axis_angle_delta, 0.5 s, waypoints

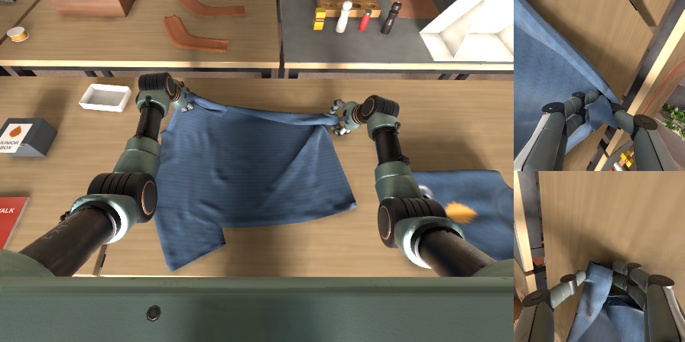R 713 -281 810, 59 19 -79, -74 -27 -61, 39, tips 0 -29 145, 12 27 146, -12 27 146. L 768 244 856, 64 -6 -77, 75 27 60, 0, tips 0 5 142, 12 -8 145, -12 -7 145. Base. Head 0 60. Camera 121 0 1471, 49 0 -87, 0 -100 0

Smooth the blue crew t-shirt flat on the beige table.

right position: 0.1 0.0 -0.5; gripper: 0.7; thumb: 0.0 2.0 -0.5; index: 0.0 -1.5 -0.3; middle: 0.0 -1.5 -0.3
left position: 0.0 0.0 0.0; thumb: 0.0 -1.7 -1.0; index: 0.0 1.6 -0.8; middle: 0.0 1.5 -0.7
base: 0.0 0.0 0.0
head: 0.0 -0.1
